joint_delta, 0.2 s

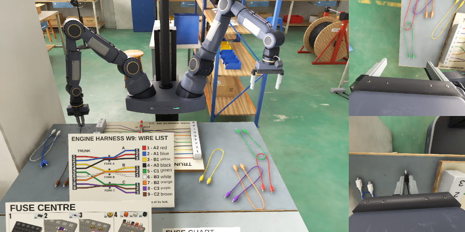R joints 60 30 -10 121 -15 11 121, 180 -490 36, 0 0 -100, -11 99 0, 12. L joints 27 3 -7 94 -17 72 -31, 329 476 336, 0 0 -100, 0 -100 0, 110. Torso joints 589. Base. Camera 1473 27 878, -85 1 -52, 2 100 0

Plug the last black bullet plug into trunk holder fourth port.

R511402541519459585497488 L500500500500500499500500 B500500500
